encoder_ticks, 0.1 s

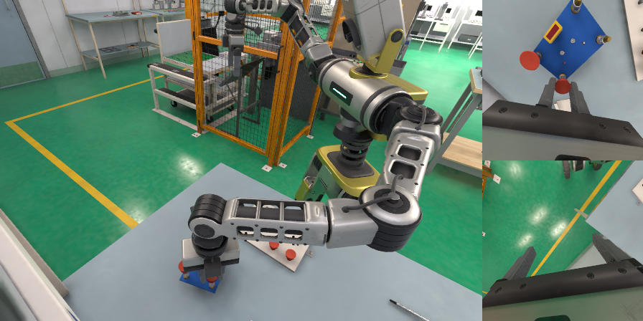R joints -19 125 36 105 -55 92 -147, 377 -317 359, 0 0 -100, 0 100 0, 110. L joints 81 46 -89 66 -93 83 -70, 543 340 101, 0 0 -100, -100 1 0, 27. Torso joints 477. Base. Camera 565 616 647, -20 -76 -61, -98 21 6
1827,3474,2455,3243,1422,3093,371,110,2973,2569,1032,2801,987,2988,1254,27,477,0,0,2048

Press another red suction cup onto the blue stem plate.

1828,3474,2455,3243,1423,3094,371,110,2975,2571,1032,2804,987,2989,1256,0,477,0,0,2048
